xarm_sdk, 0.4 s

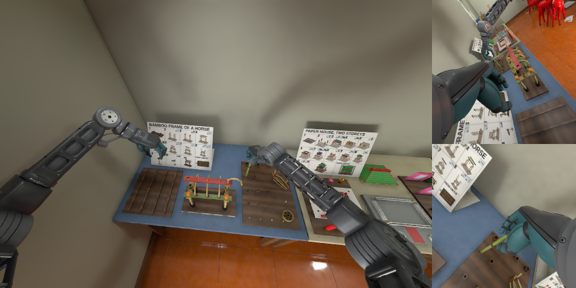R 690 -144 199, -1 0 -100, 97 26 -1, 24, tips 14 27 124, 23 66 125, 6 66 126, -10 40 66. L 581 306 342, 1 0 -100, -10 100 0, 34, tips 15 -22 124, 24 -72 126, 7 -72 125, -10 -40 66. Base. Camera 237 7 855, 64 6 -76, 9 -100 0
right.set_servo_cartesian([690.5, -143.9, 198.5, -179.5, 0.1, 104.8])
right.set_gripper_position(213)
right.move_thumb(14.5, 27.3, 124.3)
right.move_index(23.4, 66.3, 125.4)
right.move_middle(5.8, 66.2, 125.6)
right.move_ring(-9.7, 40.2, 65.9)
left.set_servo_cartesian([580.8, 306.4, 341.6, 179.9, 0.3, -174.4])
left.set_gripper_position(304)
left.move_thumb(15.1, -22.3, 124.1)
left.move_index(24.2, -71.7, 125.7)
left.move_middle(6.7, -71.7, 125.0)
left.move_ring(-9.6, -40.2, 65.8)
base.move(0.0, 0.0, 0.0)

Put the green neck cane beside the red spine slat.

right.set_servo_cartesian([689.8, -143.4, 167.7, -179.6, 0.0, 104.8])
right.set_gripper_position(215)
right.move_thumb(14.5, 27.4, 124.3)
right.move_middle(5.8, 67.0, 125.6)
right.move_ring(-9.7, 40.2, 66.0)
left.set_servo_cartesian([580.7, 306.5, 341.7, 179.9, 0.3, -174.4])
left.move_thumb(15.1, -21.9, 124.1)
left.move_index(24.2, -71.4, 125.4)
left.move_middle(6.7, -72.3, 125.0)
